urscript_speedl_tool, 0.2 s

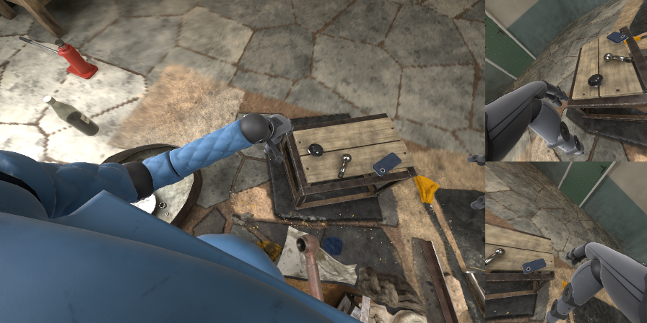R 549 442 119, 0 100 0, 42 0 91, 96, tips 17 -13 122, 29 106 123, 6 107 125, -13 40 67. L 114 590 303, 2 100 3, -71 3 -71, 83, tips 17 4 124, 28 -96 125, 6 -95 125, -13 -40 67. Camera 964, 0 93 36, 100 0 0

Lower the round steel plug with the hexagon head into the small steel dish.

speedl(in_tool([0.000, 0.000, 0.000, 0.00, 0.00, 0.00]), a=5) # right
rq_move(0) # right
set_thumb([0.000, 0.000, 0.000]) # right
set_index([0.000, 0.000, 0.000]) # right
set_middle([0.000, 0.000, 0.000]) # right
set_ring([0.000, 0.000, 0.000]) # right
speedl(in_tool([0.135, -0.183, 0.046, 0.04, 0.03, 0.20]), a=5) # left
rq_move(53) # left
set_thumb([0.000, -0.015, 0.003]) # left
set_index([0.000, 0.000, 0.000]) # left
set_middle([0.000, 0.012, -0.001]) # left
set_ring([0.000, 0.000, 0.000]) # left
